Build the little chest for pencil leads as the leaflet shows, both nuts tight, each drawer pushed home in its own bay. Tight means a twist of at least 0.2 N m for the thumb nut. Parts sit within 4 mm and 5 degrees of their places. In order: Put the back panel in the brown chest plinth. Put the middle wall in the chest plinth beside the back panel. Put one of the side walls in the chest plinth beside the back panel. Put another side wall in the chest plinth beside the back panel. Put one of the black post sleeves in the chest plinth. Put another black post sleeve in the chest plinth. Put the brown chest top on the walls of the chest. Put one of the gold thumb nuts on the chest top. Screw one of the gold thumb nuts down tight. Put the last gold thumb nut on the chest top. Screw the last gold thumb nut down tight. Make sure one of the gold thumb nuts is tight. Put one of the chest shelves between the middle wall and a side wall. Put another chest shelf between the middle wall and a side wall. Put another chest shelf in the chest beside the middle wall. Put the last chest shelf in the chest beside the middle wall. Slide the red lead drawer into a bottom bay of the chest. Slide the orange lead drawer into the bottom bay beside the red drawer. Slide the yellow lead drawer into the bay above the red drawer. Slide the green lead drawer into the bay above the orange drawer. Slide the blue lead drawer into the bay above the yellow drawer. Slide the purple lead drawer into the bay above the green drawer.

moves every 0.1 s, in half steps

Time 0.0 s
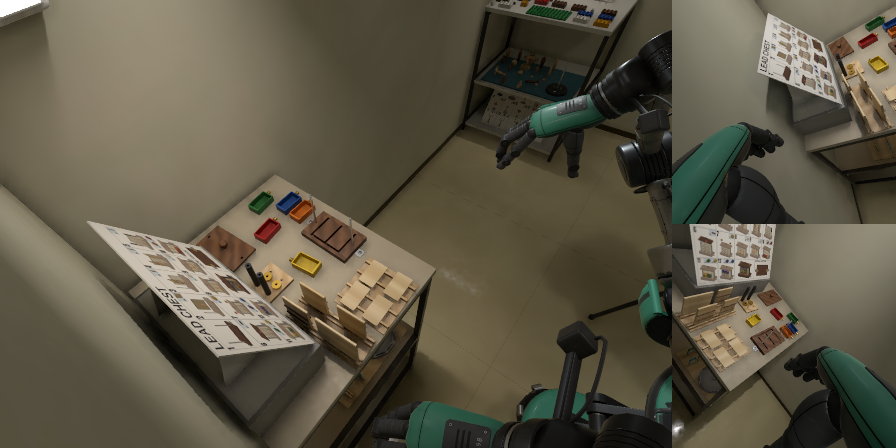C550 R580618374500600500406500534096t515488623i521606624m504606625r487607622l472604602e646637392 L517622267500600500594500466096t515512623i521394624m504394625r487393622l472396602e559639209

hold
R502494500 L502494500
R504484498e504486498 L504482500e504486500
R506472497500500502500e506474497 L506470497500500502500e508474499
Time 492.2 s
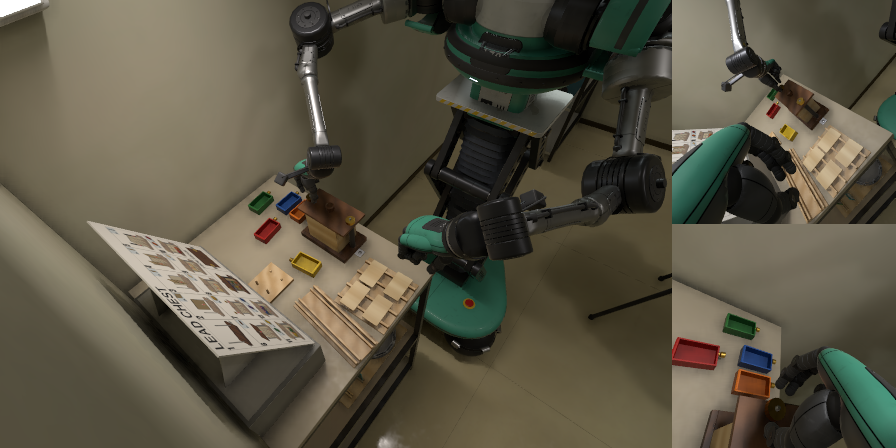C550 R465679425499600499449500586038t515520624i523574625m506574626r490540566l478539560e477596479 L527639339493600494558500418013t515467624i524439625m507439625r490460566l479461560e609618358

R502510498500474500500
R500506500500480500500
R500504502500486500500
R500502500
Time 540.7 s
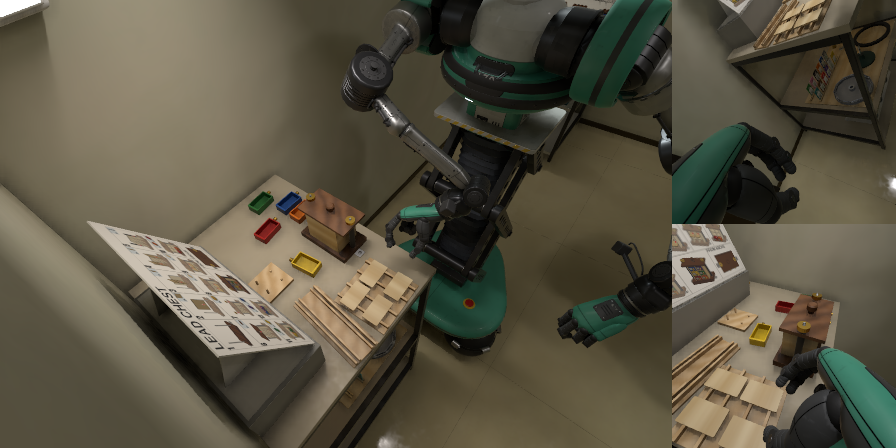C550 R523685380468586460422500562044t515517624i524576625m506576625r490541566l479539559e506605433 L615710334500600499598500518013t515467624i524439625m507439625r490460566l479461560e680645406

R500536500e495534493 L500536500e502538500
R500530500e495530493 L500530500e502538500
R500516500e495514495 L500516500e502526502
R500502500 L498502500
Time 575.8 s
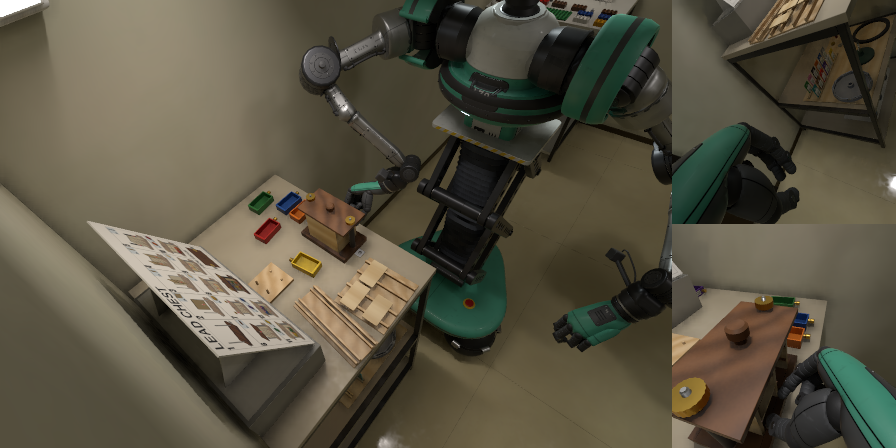C550 R494701420462579453425503566009t517529624i516564625m506544574r490540566l479539559e480612461 L615715334500600499598500518013t515467624i524439625m507439625r490460566l479461560e680653405

R522498516t499500500
R518498514
R514498512
hold
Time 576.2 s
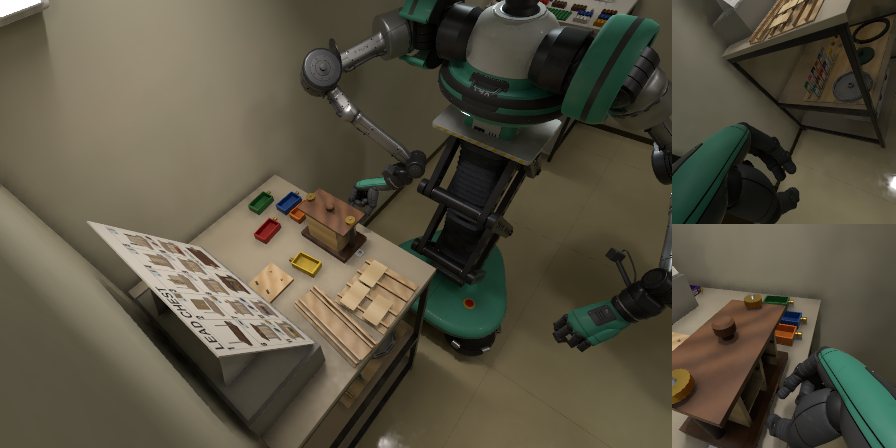C550 R497701423462579453425503566009t516529624i516564625m506544574r490540566l479539559e480613461 L615715334500600499598500518013t515467624i524439625m507439625r490460566l479461560e680653405

hold
R500500500
hold
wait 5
R507498493502500500500t499498500i499502500
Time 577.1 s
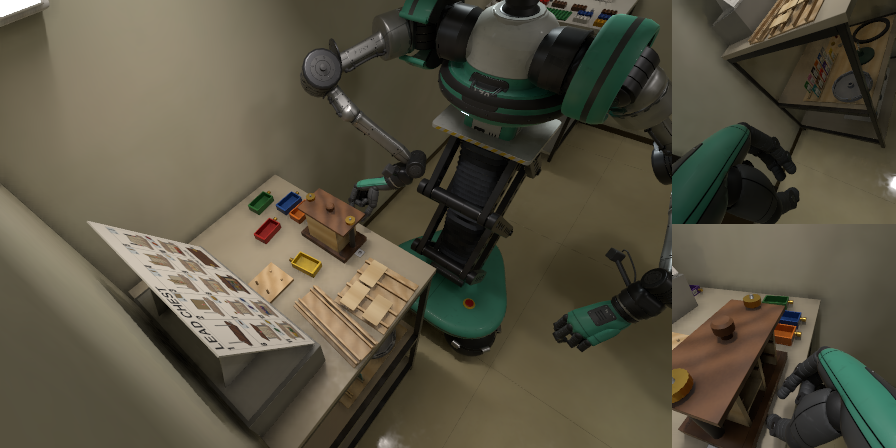C550 R498701423462580453425503566009t516529624i516564625m506544574r490540566l479539559e480613461 L615715334500600499598500518013t515467624i524439625m507439625r490460566l479461560e680653405

R518496486504498498500t499492500i499508500
R532494478506498497500t500487500i500513500
R541494471508498497500t500485500i500515500
R544494467510496497500
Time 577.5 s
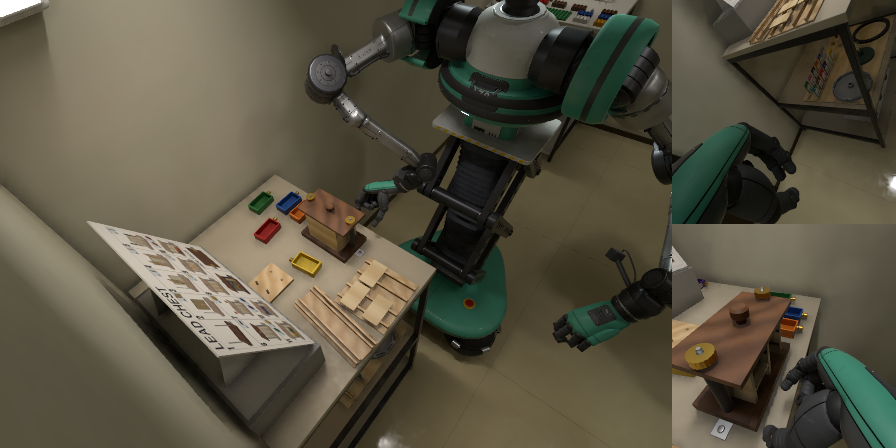C550 R505700417464583456424501565030t515515625i515579626m506544574r490540566l479539559e483614455 L615715334501600499598500518013t515467624i524439625m507439625r490460566l479461560e680653405

R544494465509496495500
R538496463507496495500
R530498460506498497500
R523500457504498498500
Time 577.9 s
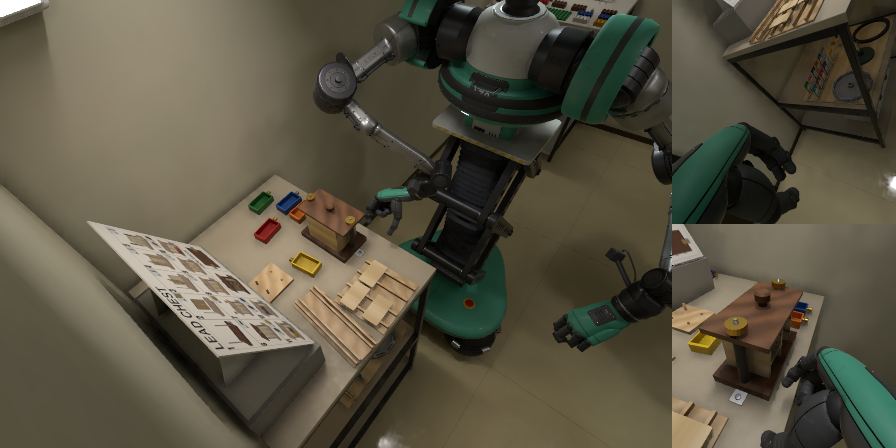C550 R513699409467586460423500564035t515512625i515581625m506544574r490540566l479539559e488616448 L615715334501600499598500518013t515467624i524439625m507439625r490460566l479461560e680653405

R516502452504498498500
R508502447
R503502443
R498506446
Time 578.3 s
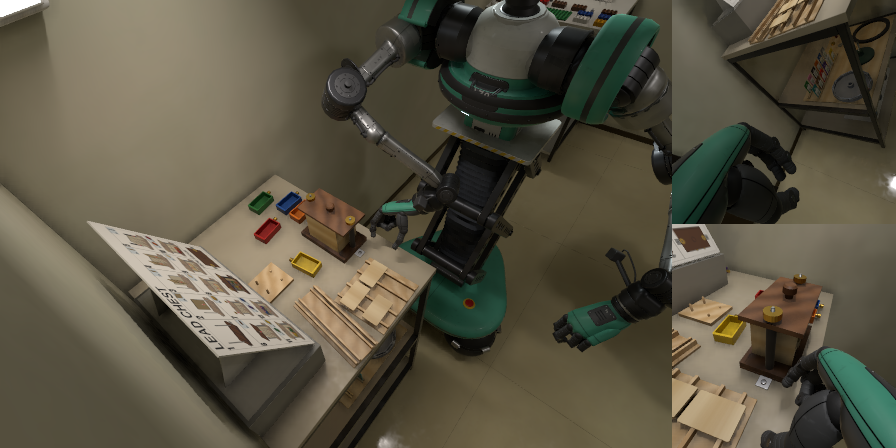C550 R514700397468587461422500563035t515512625i515581625m506544574r490540566l479539559e493617442 L615715334501600499598500518013t515467624i524439625m507439625r490460566l479461560e680653405

R492508449
R488512449
R484514452
R481514460
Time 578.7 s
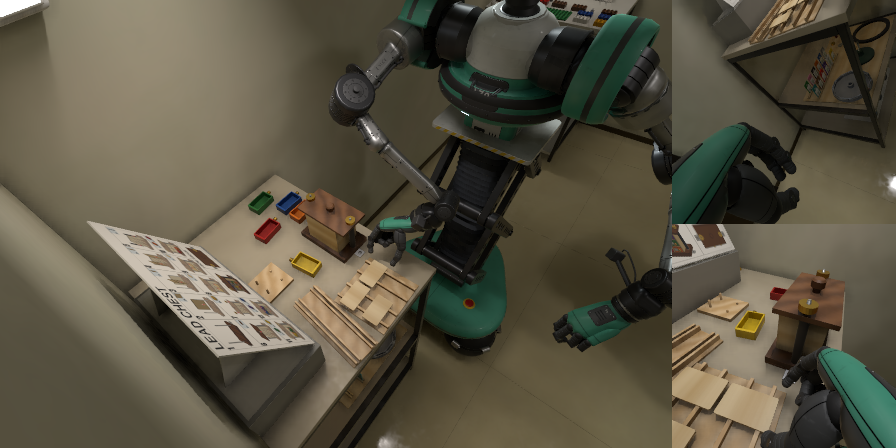C550 R511703386468587461422500563035t515512625i515581625m506544574r490540566l479539559e498619439 L615715334501600499598500518013t515467624i524439625m507439625r490460566l479461560e680653405

R480514470
R484512480
R488508485
R493504493
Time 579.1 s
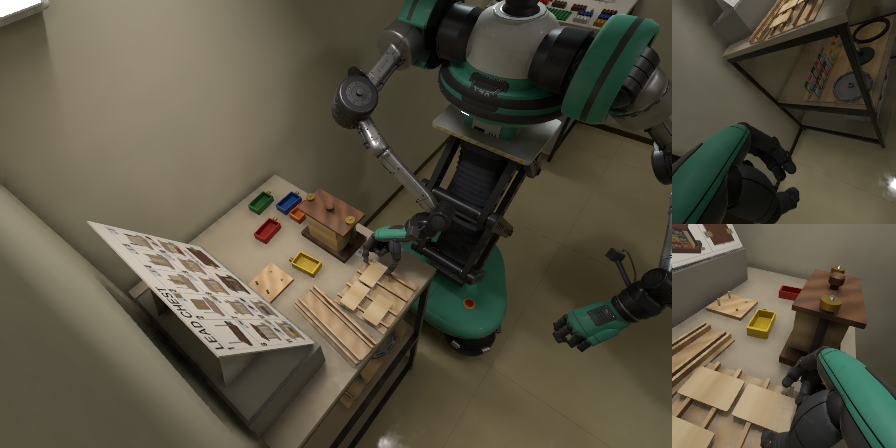C550 R508706382468587461422500563035t515512625i515581625m506544574r490540566l479539559e499620438 L615715334500600499598500518013t515467624i524439625m507439625r490460566l479461560e680653405

hold
hold
hold
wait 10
R500508500
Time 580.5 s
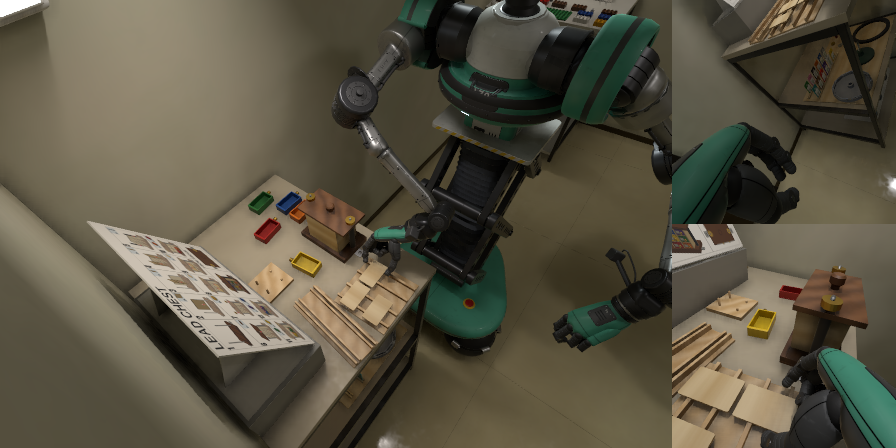C550 R508706382468586461422500563035t515512625i515581625m506544574r490540566l479539559e499620438 L615715334500600499598500518013t515467624i524439625m507439625r490460566l479461560e680653405

R500516498
R500518498
R500514500
R500508500
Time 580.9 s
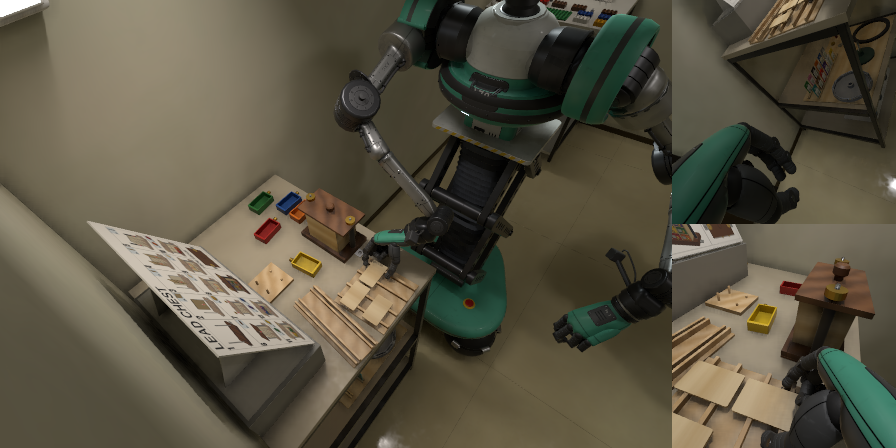C550 R508709382468587461422500563035t515512625i515581625m506544574r490540566l479539559e501622437 L615715334500600499598500518013t515467624i524439625m507439625r490460566l479461560e680653405

hold
R500500500
hold
Rt500505500i500497500
Rt500507500i500495500
Ri500495500
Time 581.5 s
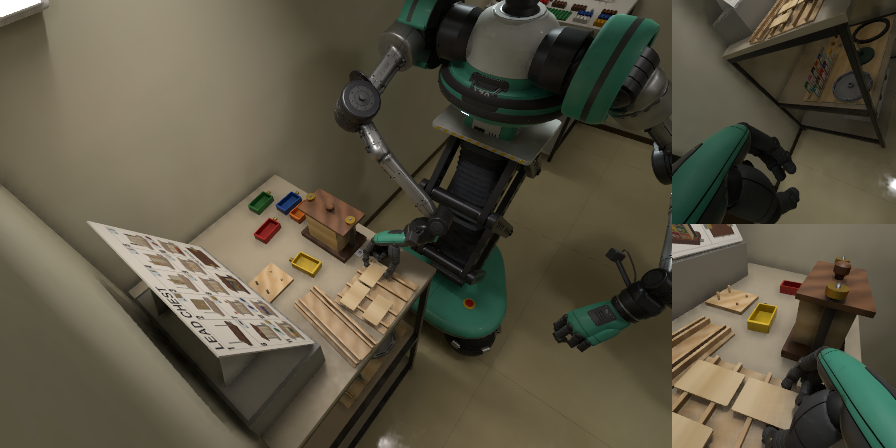C550 R508710382468586461422500563028t515517625i515578625m506544574r490540566l479539559e501622437 L615715334500600499598500518013t515467624i524439625m507439625r490460566l479461560e680653405

Rt500504500i500495500
Rt500504500i500495500
Rt500501500i500498500
Rt500505499i500495499m500500499r500500499l500500499
Rt501510498i501490498m500500497r500500497l500500497
Rt501511498i501489498
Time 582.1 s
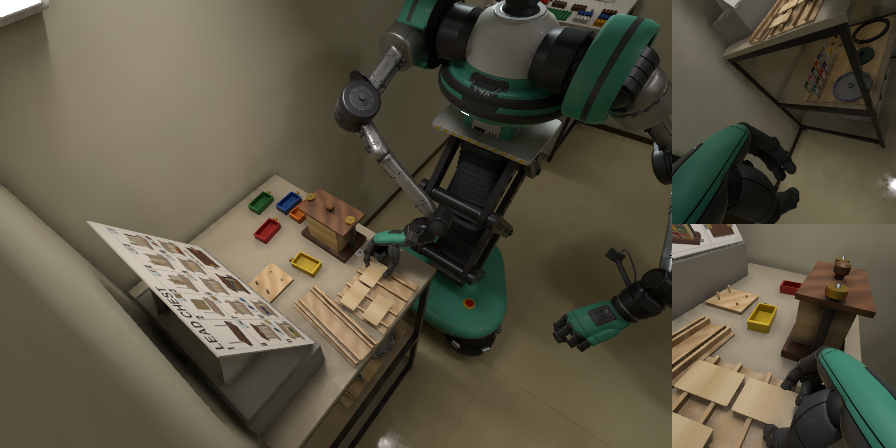C550 R508710382468586461422500563025t515519624i515575625m506543573r490540565l479539558e501622437 L615715334500600499598500518013t515467624i524439625m507439625r490460566l479461560e680653405

Rt501512498i502488498m500500497r500500497
Ri501488498m500500497r500500497l501501498
Rm500500497l501501498
Rm500500497r500500497l501501498
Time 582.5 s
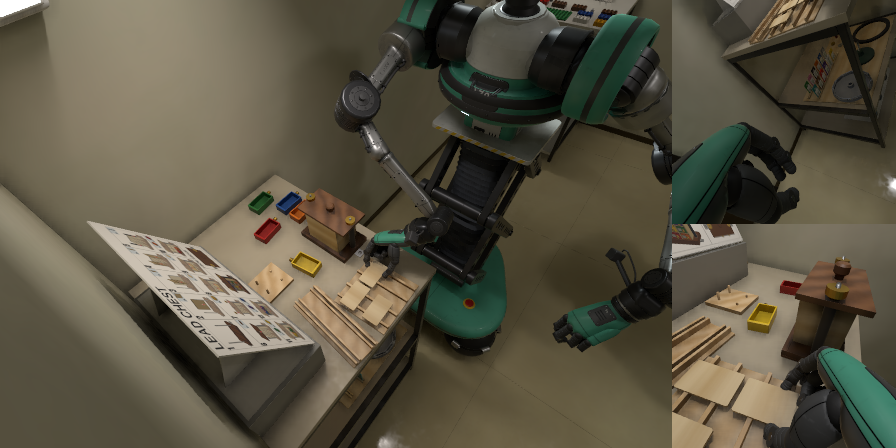C550 R508710382468586461422500563024t515519624i515574625m506544569r490540561l479540555e501622437 L615715334500600499598500518013t515467624i524439625m507439625r490460566l479461560e680653405

Rm500500497l500500498
Rm500500497r500501497l500500498
hold
Rt500512498m500501497r500501498l500501498
hold
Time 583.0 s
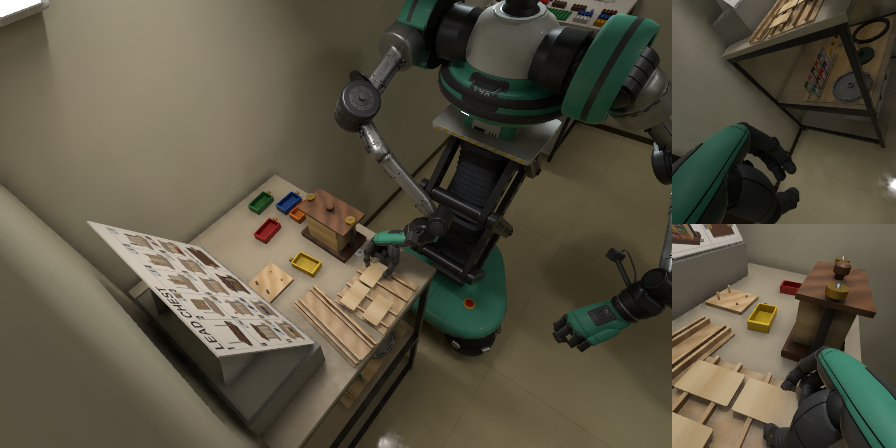C550 R508710382468586461422500563025t515519624i515574625m506544564r490541558l479541552e501622437 L615715334500600499598500518013t515467624i524439625m507439625r490460566l479461560e680653405

hold
R500492502m500501499r500501499l500501499
R502484504
R505478507
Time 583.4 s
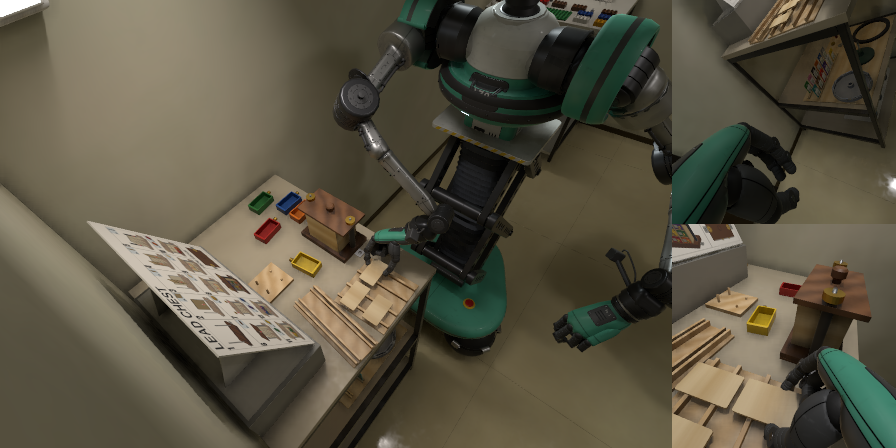C550 R508708382468586461422500563025t515519624i515574625m506545563r490542557l478542551e500621437 L615715334500600499598500518013t515467624i524439625m507439625r490460566l479461560e680653405

R510476515
R515476520
R519480524
R522486530
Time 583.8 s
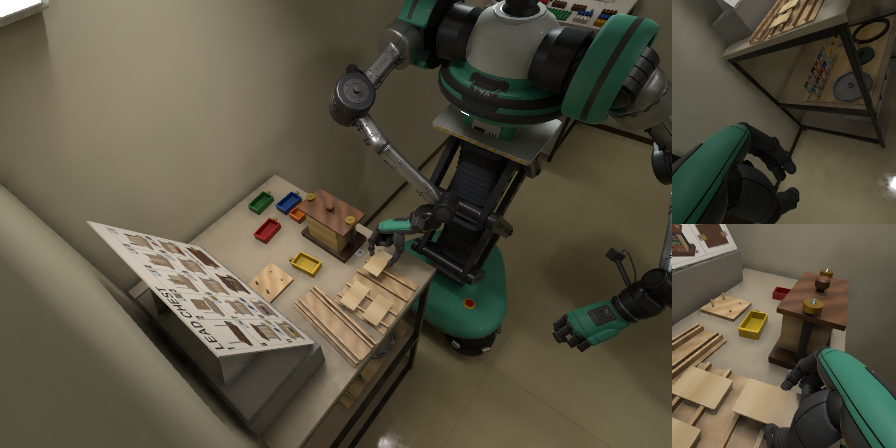C550 R512703387468586461422500563025t515519624i515574625m506545562r490542556l478542551e498619438 L615715334500600499598500518013t515467624i524439625m507439625r490460566l479461560e680653405

R524488533
R524490535
R527492537
R525494537500500500500
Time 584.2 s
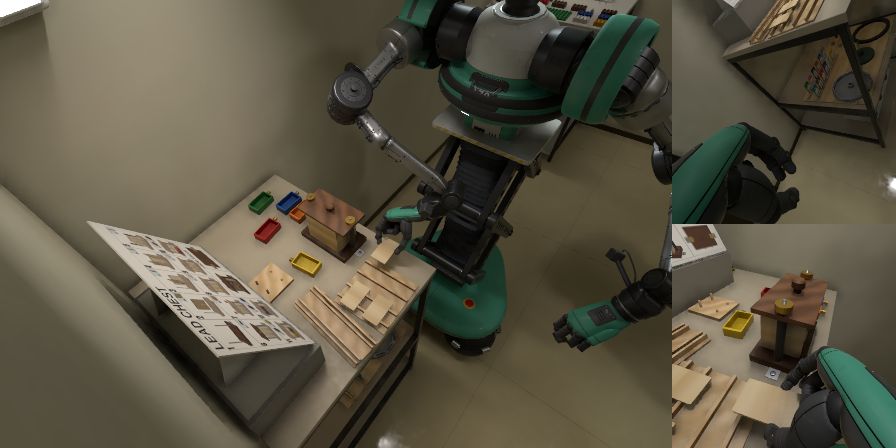C550 R518701395468586461422500563025t515519624i515574625m506545562r490542556l478542551e497618440 L615715334500600499598500518013t515467624i524439625m507439625r490460566l479461560e680653405

R523494538498500498500
R515494539
R509496539498500498500
R503498540496500497500
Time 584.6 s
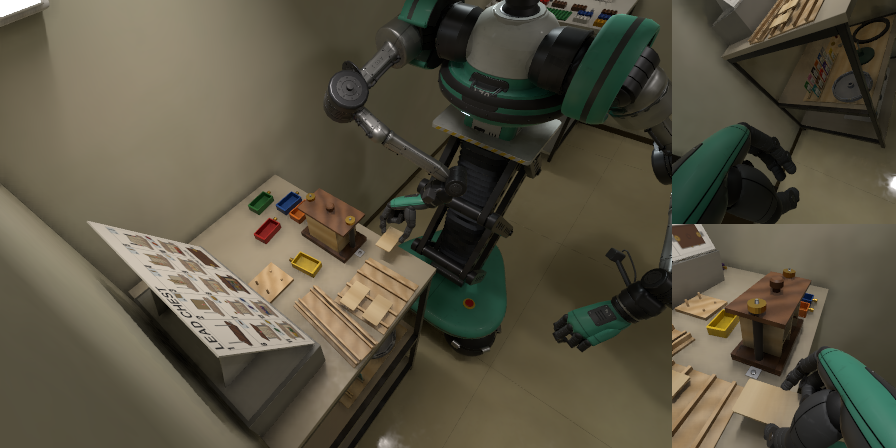C550 R521700403470586459422503563025t515519624i515574625m506545562r490542556l478542551e494618442 L615715334500600499598500518013t515467624i524439625m507439625r490460566l479461560e680653405

R497498543495502495500
R493498545495502493500
R489500546493502493500
R485500544493502493500
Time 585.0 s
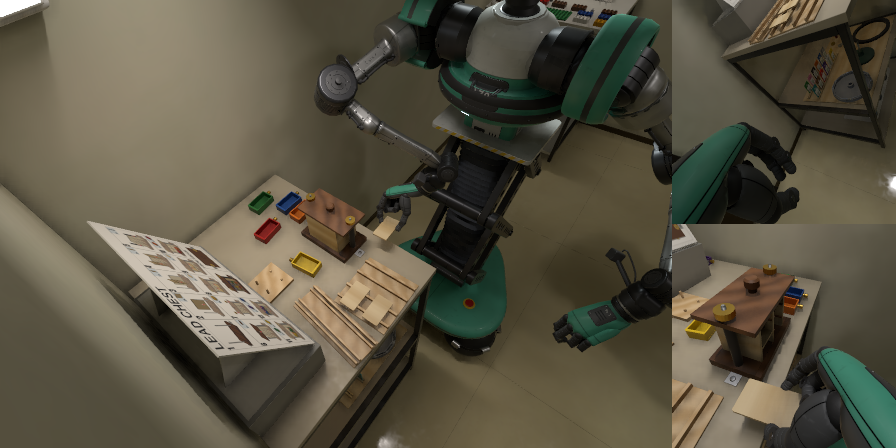C550 R519700413474585455423510563025t515519624i515574625m506545562r490542556l478542551e489617448 L615715334500600499598500518013t515467624i524439625m507439625r490460566l479461560e680653405

R481498541493502495500
R478498537495500495500
R474500537495500495500
R470500536493502495500
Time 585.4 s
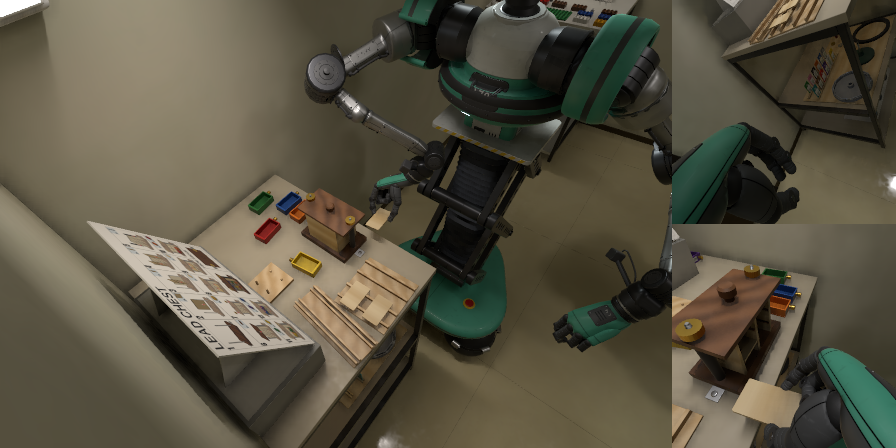C550 R514699421477584451424516563025t515519624i515574625m506545562r490542556l478542551e482615457 L615715334500600499598500518013t515467624i524439625m507439625r490460566l479461560e680653405

R468498534493502495500
R466500532495502495500
R463500531495500495500
R463500529495500495500
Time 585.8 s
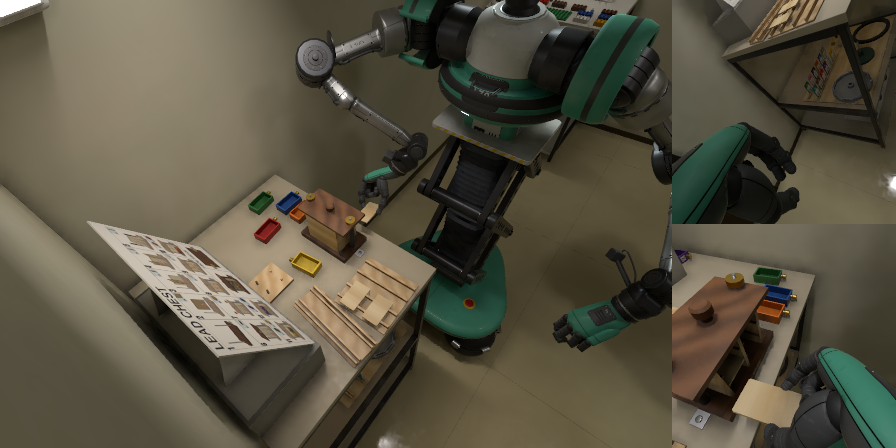C550 R506699428480583448425522563025t515519624i515574625m506545562r490542556l478542551e477611468 L615715334500600499598500518013t515467624i524439625m507439625r490460566l479461560e680653405

R463500529493502495500
R463500529493502495500e482490573
R465500528495500495500e486500584
R465502528495500495500e493506590
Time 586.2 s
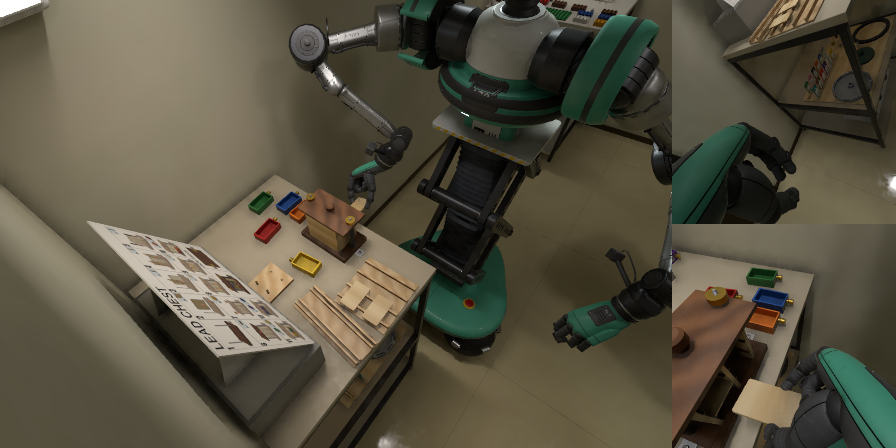C550 R499699434484581444427528562025t515519624i515574625m506545562r490542556l478542551e473608484 L615715334500600499598500518013t515467624i524439625m507439625r490460566l479461560e680653406

R463500525496502497500e496504589
R466498518496502498500
R471498511498500498500e505500556
R478498505
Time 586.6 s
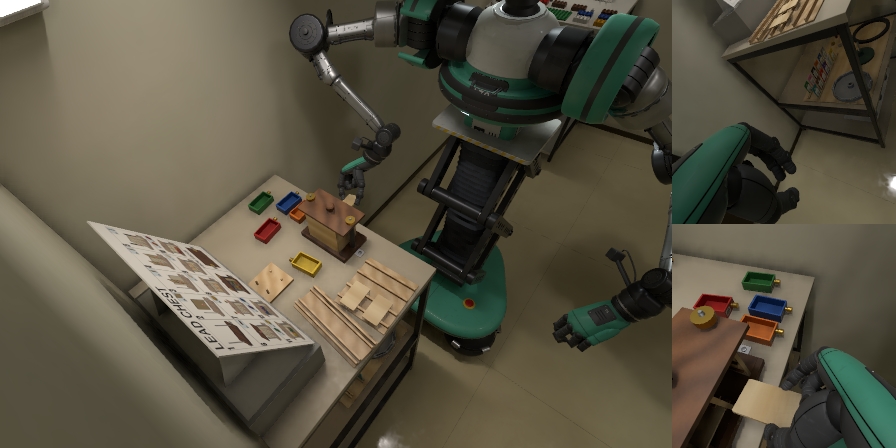C550 R492699437485580443428531562025t515519624i515574625m506545562r490542556l478542551e473609500 L615715334500600499598500518013t515467624i524439625m507439625r490460566l479461560e680653405

R482500502e503506526
R490500499
hold
hold
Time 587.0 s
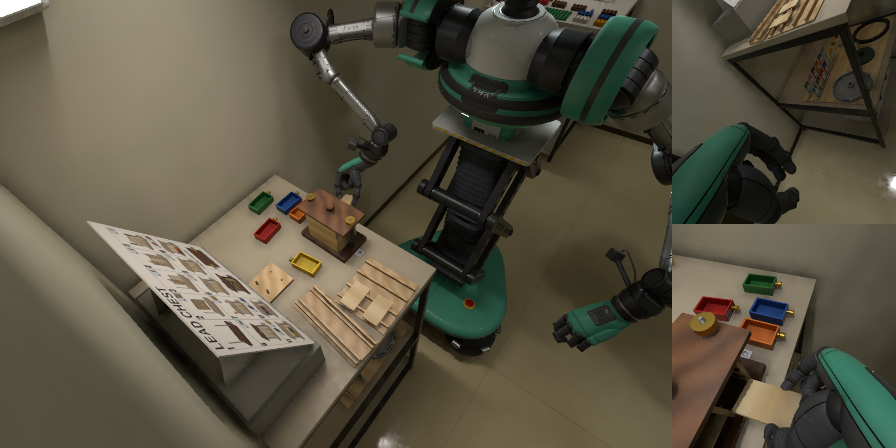C550 R490699437485580443428531562025t515519624i515574625m506545562r490542556l478542551e474609503 L615715334500600499598500518013t515467624i524439625m507439625r490460566l479461560e681653405

hold
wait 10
R498498496498502502500
R497496494496504502500e502510502
R495498495
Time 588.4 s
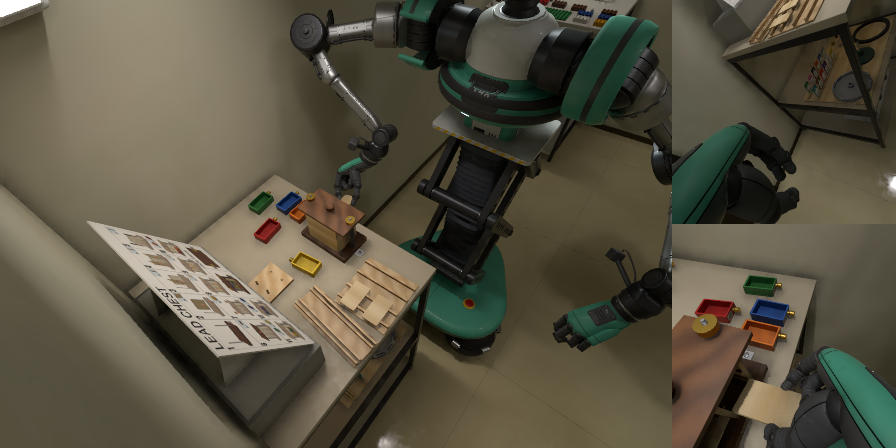C550 R490699436483579442428531562025t515519624i515574625m506545562r490542556l478542551e474610503 L615715334500600499598500518013t515467624i524439625m507439625r490460566l479461560e681653405

R496500497e503510508
R493500493
R491500491
R493498491
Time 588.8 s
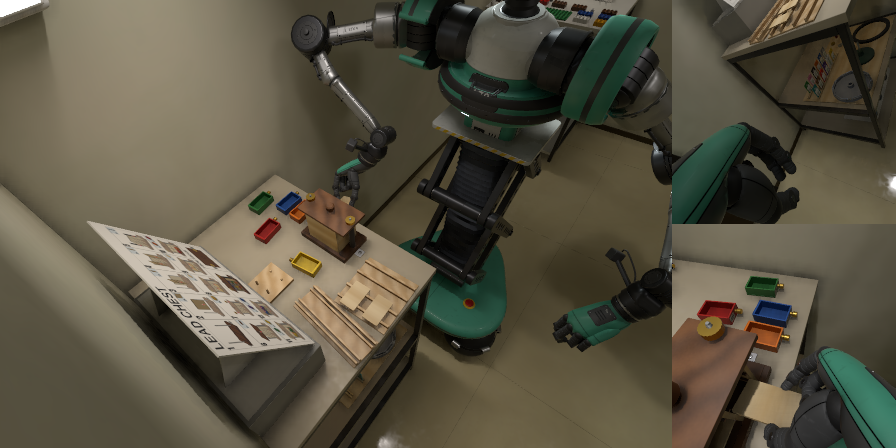C550 R488699435483579442428531563025t515519624i515574625m506545562r490542556l478542551e474611504 L615715334500600499598500518013t515467624i524439625m507439625r490460566l479461560e681653405

R495498493
R495498493
R495498495
hold
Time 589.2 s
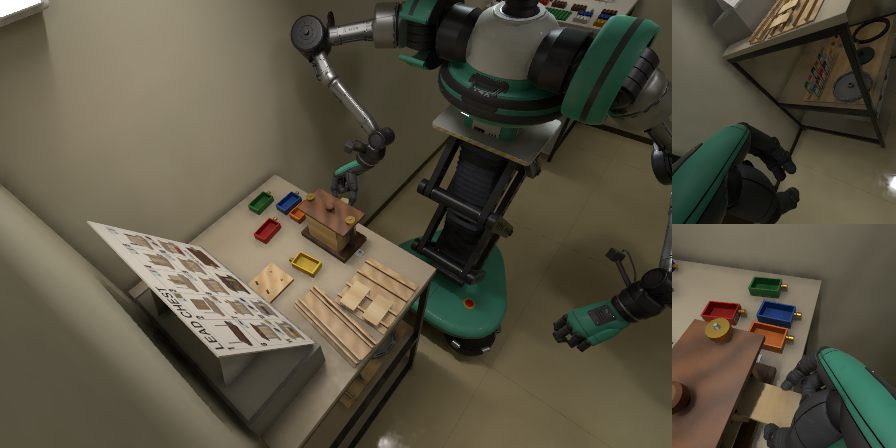C550 R487699433483579441428531563025t515519624i515574625m506545562r490542556l478542551e474611503 L615715334500600499598500518013t515467624i524439625m507439625r490460566l479461560e681653405

hold
hold
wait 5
R498500498502500502500
R497502494504500503500
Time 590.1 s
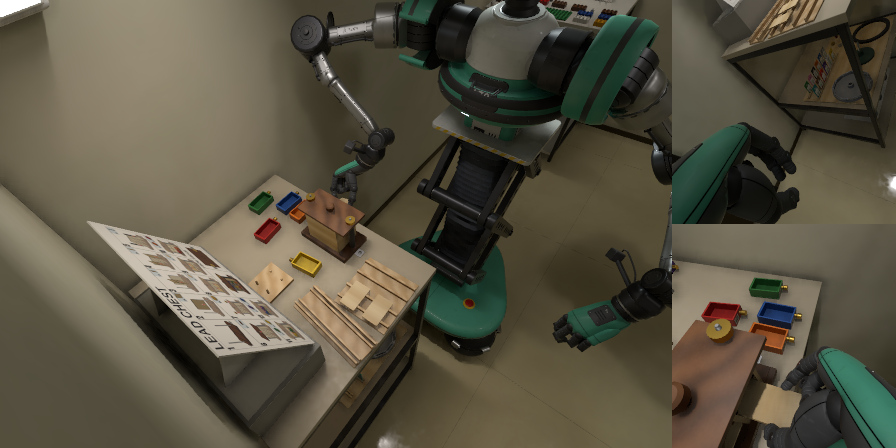C550 R487699433482580442428530563025t515519624i515574625m506545562r490542556l478542551e474611503 L615715334500600499598500518013t515467624i524439625m507439625r490460566l479461560e681653405

R495502491505502505500
R492502487505502507500
R490502487507500507500
R491502489507500507500
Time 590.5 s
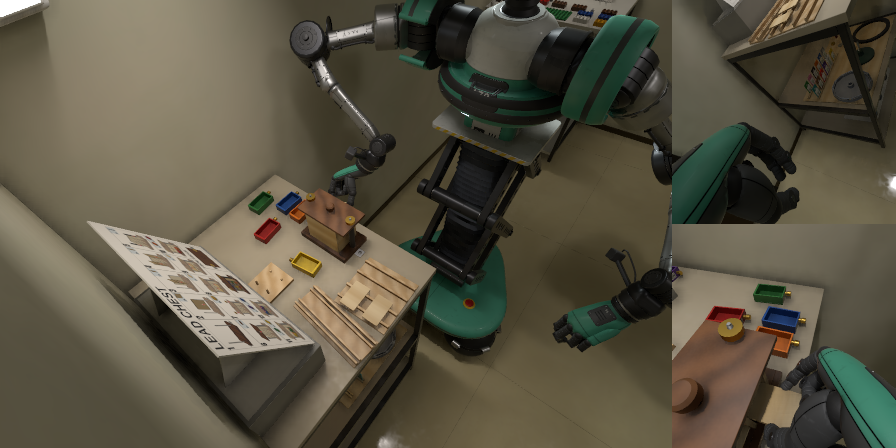C550 R485700431478581446427523565025t515519624i515574625m506545562r490542556l478542551e473612497 L615715334500600499598500518013t515467624i524439625m507439625r490460566l479461560e681653405

R493502489507500509500
R495504491509500511500
R497504492509500511500
R497502492509500511500
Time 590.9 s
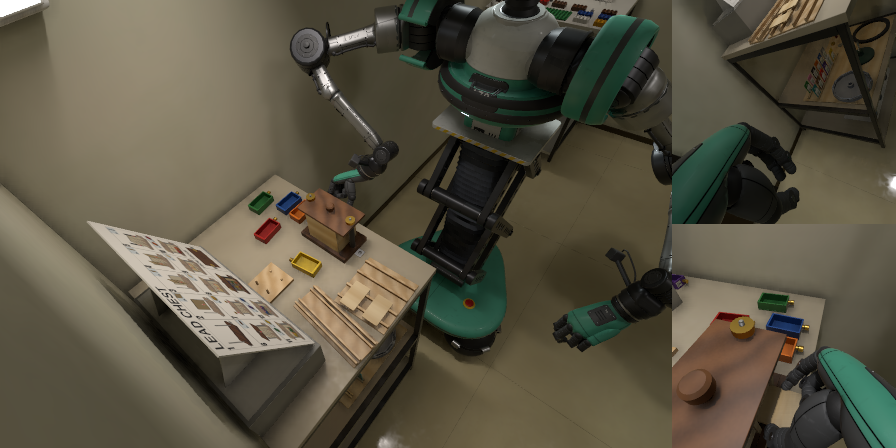C550 R483700429471583451426513566025t515519624i515574625m506545562r490542556l478542551e473613490 L615715334501600499598500518013t515467624i524439625m507439625r490460566l479461560e681653405

R497502492509500511500
R495502495509500511500
R497504494509500511500
R498504496507500509500
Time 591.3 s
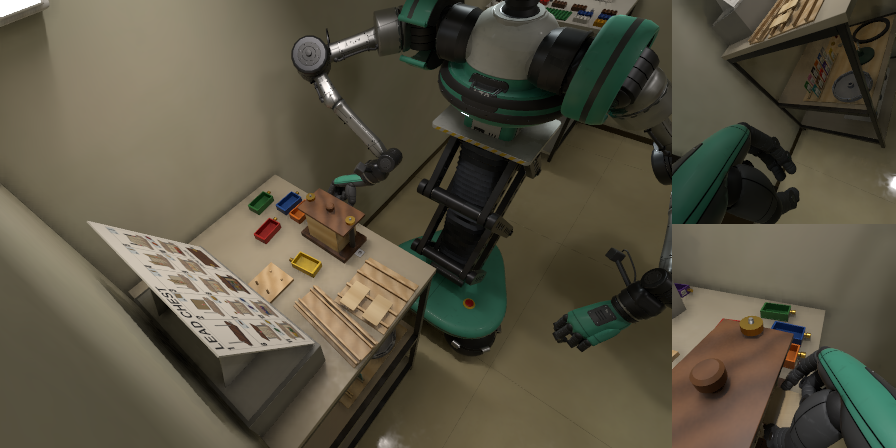C550 R482701428465583457425502566025t515519624i515574625m506545562r490542556l478542551e474615483 L615715334501600499598500518013t515467624i524439625m507439625r490460566l479461560e681653405

R500504496505500505500
R498502496504502503500
hold
R500500498
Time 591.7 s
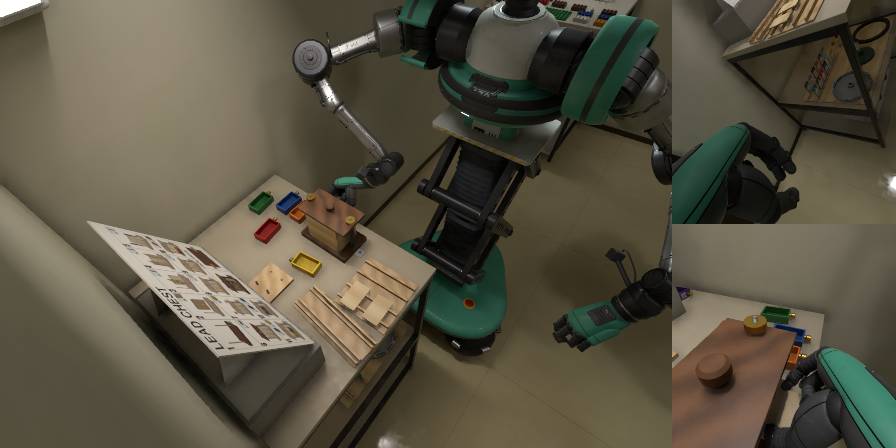C550 R482702427463583460426499567025t514519624i515574625m506545562r490542556l478542551e474616480 L615715334500600499598500518013t515467624i524439625m507439625r490460566l479461560e681653405

hold
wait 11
Rt501510499i502490499r499501499
Rt500504500i500496500r500501500
R500502502t500499500i500501500r500499500
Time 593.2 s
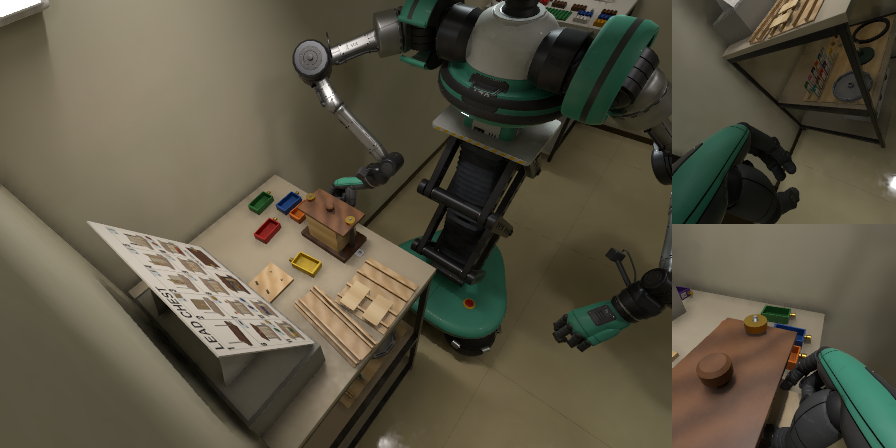C550 R482702427463583459426499567026t514519625i515575626m506545562r490543556l478542551e474616480 L615715334500600499598500518013t515467624i524439625m507439625r490460566l479461560e681653405

Rr500499500
Rt500498500i500502500
Rt500498500i500502500
Rt500496500i500504500
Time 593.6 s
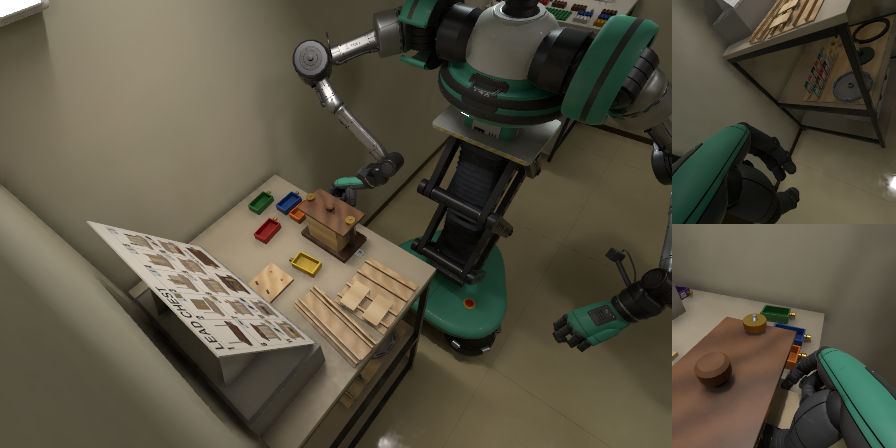C550 R482702427463583459426499567030t514516625i515577625m506545562r490542556l478542551e475616480 L615715334500600499598500518013t515467624i524439625m507439625r490460566l479461560e681653405

Rm500499502r500500502l500499501
Rm500499505r500500504
Rm500499506r500499503l501498505
Rm500500506r500499506l500499503
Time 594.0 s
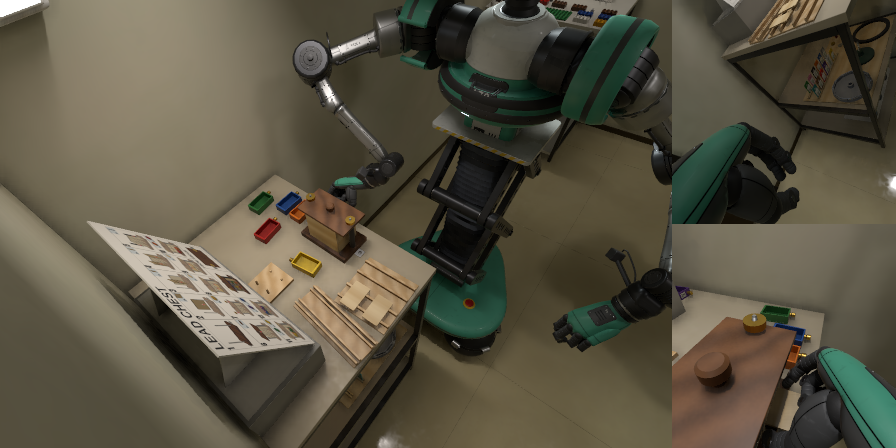C550 R482702427463583460426499567033t514514625i515580625m506544568r490541560l479540554e475616480 L615715334500600499598500518013t515467624i524439625m507439625r490460566l479461560e681653405

Rm500500506l500499506
Rt501500500m500499505r500499504l500499504
Rr500500502l501499504
Rm500500502r500500502
hold
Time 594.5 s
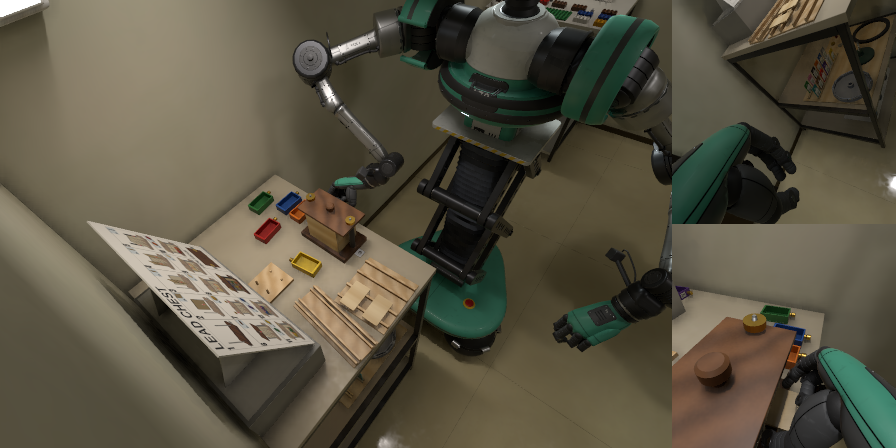C550 R482702427463583460426499567033t515514625i515580625m506544574r490540566l479539559e475616480 L615715334500600499598500518013t515467624i524439625m507439625r490460566l479461560e681653405

hold
R502500502
R507500505
R509498511
R512498517
